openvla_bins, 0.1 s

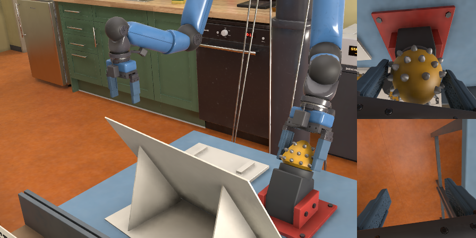R -178 -76 1496, 6 91 40, 76 22 -62, 94. L 287 99 1077, -27 96 1, 58 17 -80, 93. Camera 1449, -6 -91 -40

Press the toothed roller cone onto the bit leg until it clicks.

128 128 128 128 128 128 255 128 128 128 128 128 128 146
